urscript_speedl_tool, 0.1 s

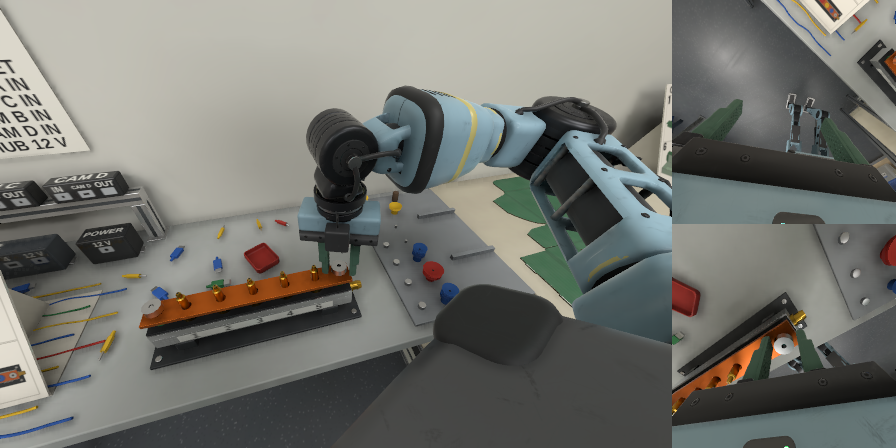R 5 334 289, 0 100 -1, 99 0 -11, 34. L -398 147 -61, 0 100 0, 77 0 64, 110. Base. Head -40 40. Camera 438, 0 64 77, 100 0 0

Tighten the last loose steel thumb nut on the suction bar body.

speedl(in_tool([0.000, 0.000, 0.000, 0.01, -0.01, -1.87]), a=5) # right
rq_move(175) # right
speedl(in_tool([0.000, 0.000, 0.000, 0.00, 0.00, 0.00]), a=5) # left
rq_move(0) # left
set_base([0.000, 0.000, 0.00])
set_head([0.00, 0.00])
